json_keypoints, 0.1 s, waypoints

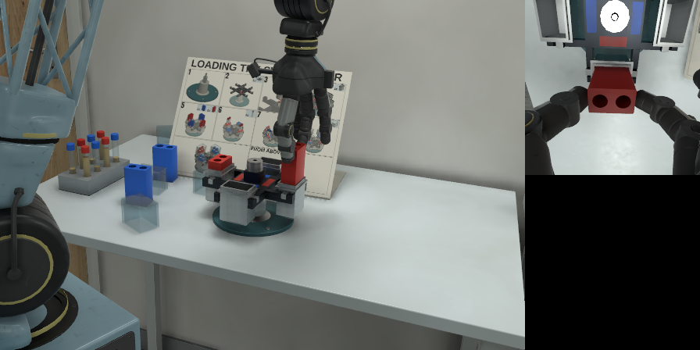R 626 -12 172, 0 1 -100, 95 30 1, 46, tips 0 -37 175, 30 95 176, 0 33 178, -30 94 176. Base. Camera -213 -663 514, 70 61 -36, 67 -74 3
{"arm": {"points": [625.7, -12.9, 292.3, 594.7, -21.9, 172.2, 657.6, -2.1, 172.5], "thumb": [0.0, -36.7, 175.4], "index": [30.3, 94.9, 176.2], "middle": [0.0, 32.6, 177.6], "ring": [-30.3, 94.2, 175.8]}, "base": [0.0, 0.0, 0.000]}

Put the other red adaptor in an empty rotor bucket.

{"arm": {"points": [625.7, -12.9, 290.1, 601.4, -19.9, 169.9, 651.2, -4.2, 170.3], "thumb": [0.0, -28.8, 173.7], "index": [30.3, 94.5, 176.3], "middle": [0.0, 21.6, 174.9], "ring": [-30.3, 94.9, 176.0]}, "base": [0.5, 0.0, 0.000]}
